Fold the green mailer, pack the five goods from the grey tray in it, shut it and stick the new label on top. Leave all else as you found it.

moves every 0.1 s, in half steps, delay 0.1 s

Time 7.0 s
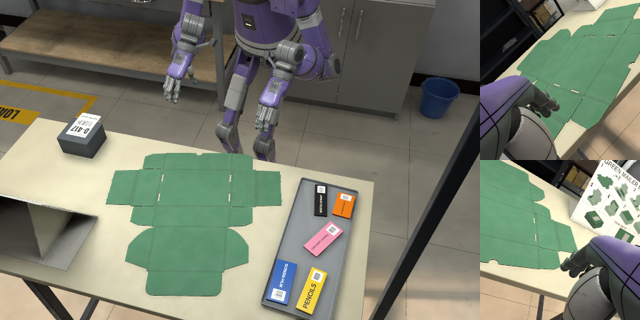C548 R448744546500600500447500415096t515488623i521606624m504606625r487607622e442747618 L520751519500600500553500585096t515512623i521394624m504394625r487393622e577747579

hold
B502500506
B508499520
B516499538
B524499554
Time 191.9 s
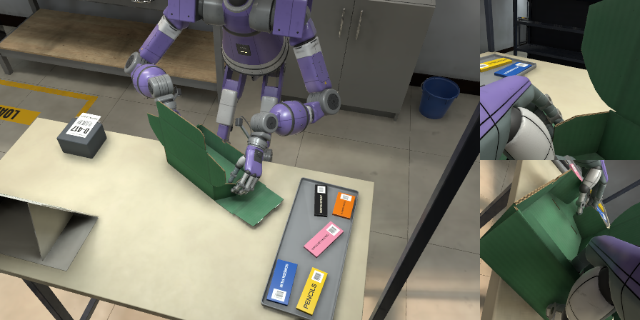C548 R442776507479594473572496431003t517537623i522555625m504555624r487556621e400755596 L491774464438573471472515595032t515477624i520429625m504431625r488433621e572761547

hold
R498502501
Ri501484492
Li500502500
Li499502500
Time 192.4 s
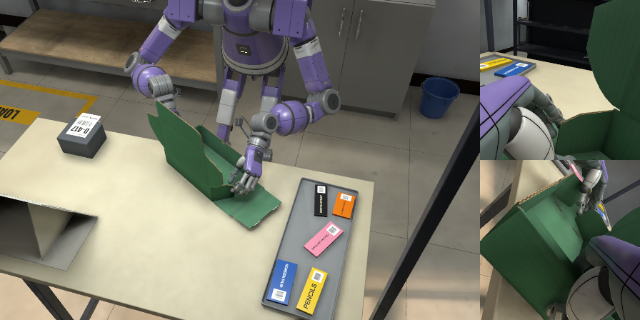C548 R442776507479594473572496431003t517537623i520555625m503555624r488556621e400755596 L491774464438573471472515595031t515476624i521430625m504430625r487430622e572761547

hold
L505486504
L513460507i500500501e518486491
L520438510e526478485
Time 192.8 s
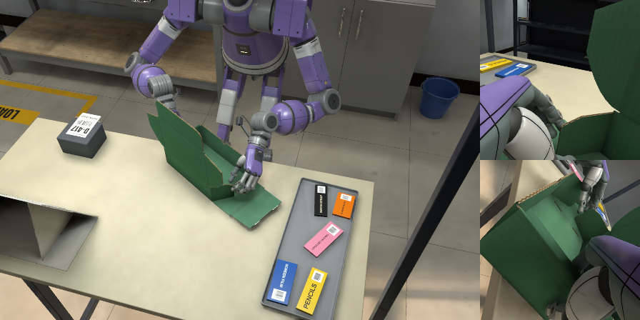C548 R442776507479594473572496431003t517537623i522555625m503555624r488556621e400755596 L492770465438573471472515595030t515476624i521431625m504430625r487430622e573760546

L523432510e525476483
Rt503526487i498484493r500498499 L524430512500500500500e525476483
L524432512i500500499
R496500495500496500500 L518448517501504502500t500501500i500499499m500499500
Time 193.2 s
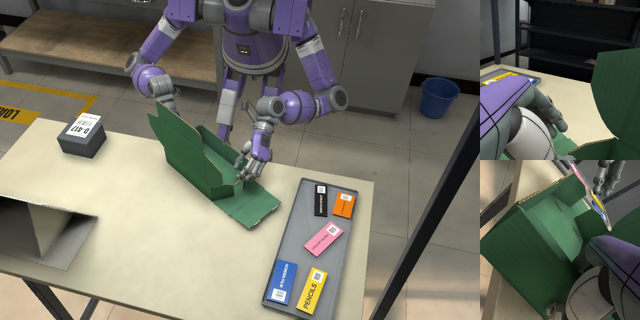C548 R442776507479594473572496431003t517538622i520556625m503555625r488556621e400755596 L497756467438573470472515595030t515476624i521431626m504430625r487430622e578755543

R492500486500488500500 L507472522504512502500
R488500481500484500500 L498492527505516504500t500502500i500498500m500499500r500499500
R488500479500482500500t502525488i501482492m501490495r500499500 L496498528506518505500
R488500479500482500500 L496498528508520507500i500498500m500499500r500498500
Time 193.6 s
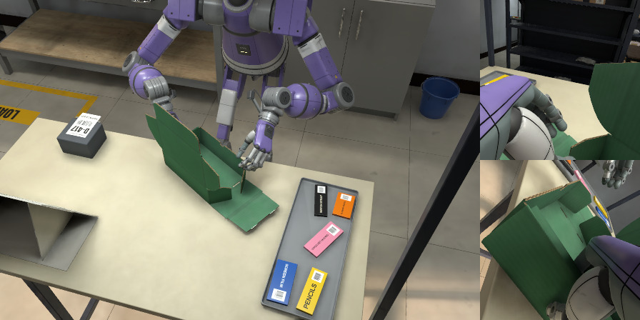C548 R440776504481594471578497438003t517538622i520556625m503555624r488555621e399753595 L497752472435572477480512597033t515477624i521429625m504429625r487429622e582753543

R488500479500480500500i498483492m501491495r500498499 L498500530508520507500
R490502480502480499500t497525488i493485493m501493496r500498499 L498500530506520505500t500502500m500498500r500498500
R491502479502480499500t498526488 L496498528506518505500i500499500
R492502476500480500500i499483493 L496498528506518505500i500498500m500498500r500498500
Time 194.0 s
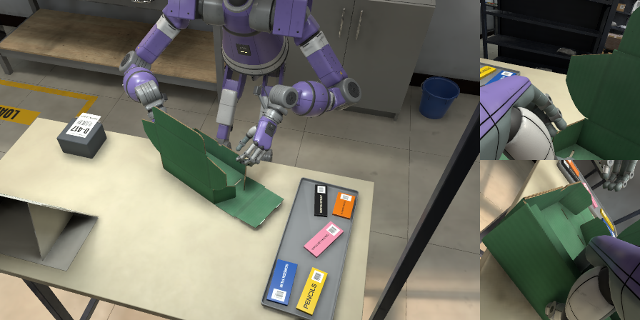C548 R438776500486594469586497449003t518538622i520556625m504554624r488553620e397750591 L497752479430570490493507600036t515479624i521428625m504428625r487427622e588750544

R493500478500480500500 L495500529506518505500i500499500
R493500478500480500500t500525489i501482492 L495500529506520505500t500502500i500498500m500498500
R494500476500482500500 L495498529506520505500i500499500r500499500
R496502478500482500500 L496498528508518504500i500498500r500498500
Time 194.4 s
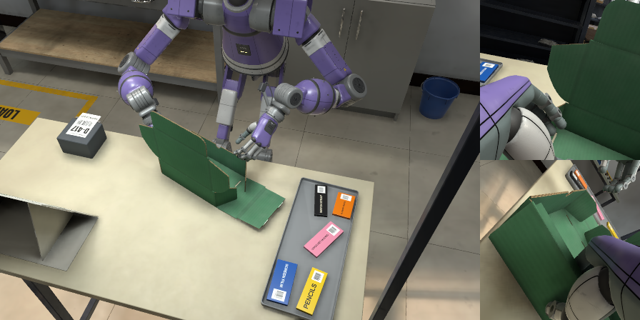C548 R437776495491594467593497463002t520538622i525557625m504554624r488553620e398748585 L495752486427568504508502600040t515481624i521425625m504425625r487425622e593746546

R496502478500480500500t496525488i495483492 L495498529509518505500i500499500r500499500
R496502478500480500500 L495500529508520507500t500502500i500499500m500499500r500498500
R497502477500480500500 L495500529506520505500i500499500r500499500
R498502478500480500500 L496500528506518505500t500502500i500498500m500498500r500498500
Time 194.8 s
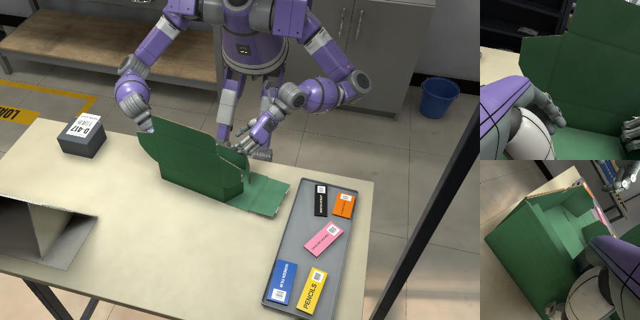C548 R436776491495594466597496475002t518538622i521557625m504554624r488553620e399746580 L494751492426565516519498598042t515482624i521424625m504425625r487424622e596744546

R497502477500480500500i499482492r500499500 L495498529506518505500i500499500
R498500481500484500500 L497500522506516505500e513484500
L499500511e509488498
hold
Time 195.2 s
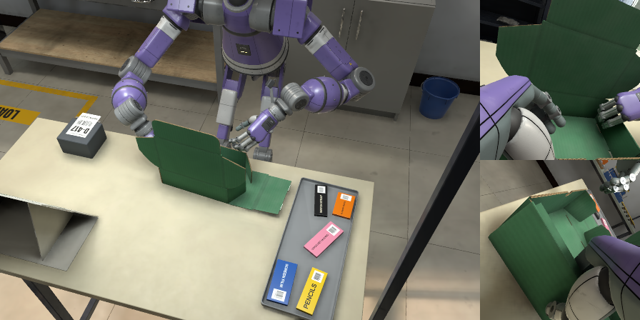C548 R436776487499594466599496487002t518538622i521557625m504554624r488552620e401744573 L494751497426561528531494595045t515483624i521423625m504423625r487422622e599740546

hold
Rt497524488r500499500
R500502500500496500500
R500500500500490500500
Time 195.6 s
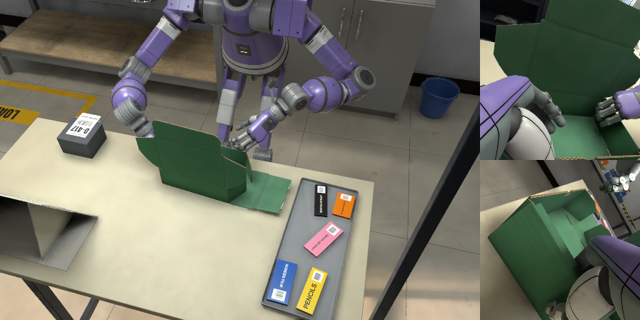C548 R436776487499594466599496487002t518538622i521557625m504554624r488552620e401744574 L494751498426561528531494595045t515483624i521423625m504423625r487422622e599740546

R497500500500486500500
R497500500500484500500t496524489i499480492r500498499
R497500500500484500500
R499502498500484500500
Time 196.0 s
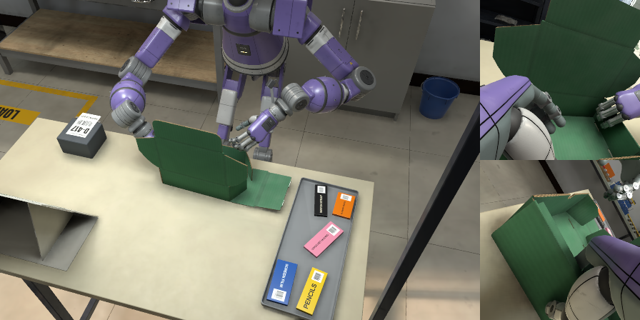C548 R436776486503594466600496498003t519536623i527554625m504554624r488553620e402743571 L494751498426561528531494595045t515483624i521423625m504423625r487422622e599740546

R500504500501484502500t494526488i493487494m500494497
R500502500501484502500i493492495
R499502498500484500500t497529486i494490494
R500502497500484500500t499528487i497487494m501493497r501495498
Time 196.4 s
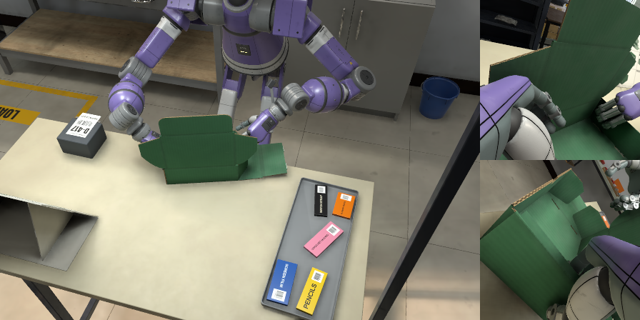C548 R436776487507594466599497510003t515537623i522555625m503555624r487554621e403741568 L494751498426561528531494595045t515483624i521423625m504423625r487422622e599740546

R502500499500484500500i498485493
R502500499500484500500
R502500499500488500500
hold
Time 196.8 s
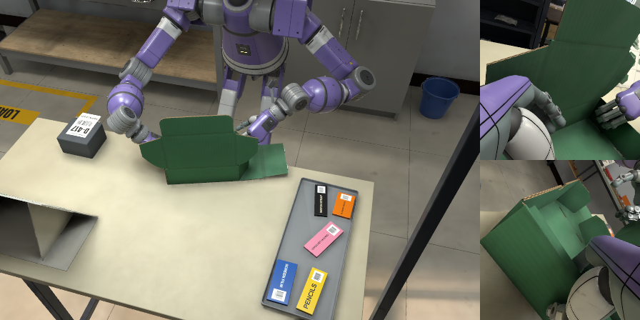C548 R436776486510594467598496519003t516537623i523556625m504554624r488553621e404740566 L494751498426561528531494595045t515483624i521423625m504423625r487422622e599740546

Rt498526488i496483493
hold
hold
R500502503490500500500t497518492i500486494m501495497
